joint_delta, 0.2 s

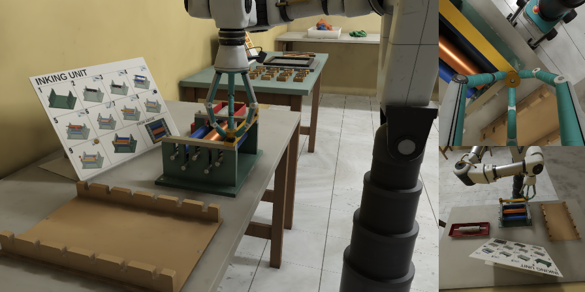R joints 80 27 -82 114 -98 97 162, 377 3 157, 0 1 -100, -23 97 1, 24, tips 0 -17 199, 16 10 199, -17 10 199. Torso joints 368. Camera 179 836 457, 24 -90 -37, -97 -26 0

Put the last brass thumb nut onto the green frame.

R499500498500499500501502t500498500i501500500m500500500
